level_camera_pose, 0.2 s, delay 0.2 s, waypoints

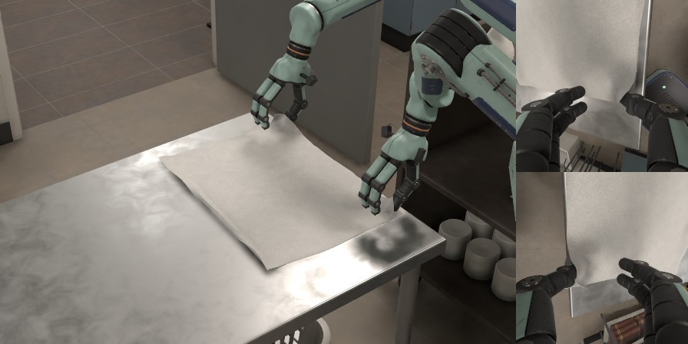R 39 1150 1900, -31 92 -23, -75 -39 -53, 61, tips 0 -45 177, 15 38 178, -15 38 178. L 279 1148 1540, -32 92 -22, 75 39 53, 55, tips 0 40 177, 15 -38 178, -15 -38 178. Camera 1191, 0 57 82, 100 0 0
R510787725469592477425461447061t500500500i500500500m500500500 L570787635468592478575539553055t500500500i500500500m500500500

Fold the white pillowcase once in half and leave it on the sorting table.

R510787725468592478425461447056t500505500 L570787635468592478576538553056t500501500
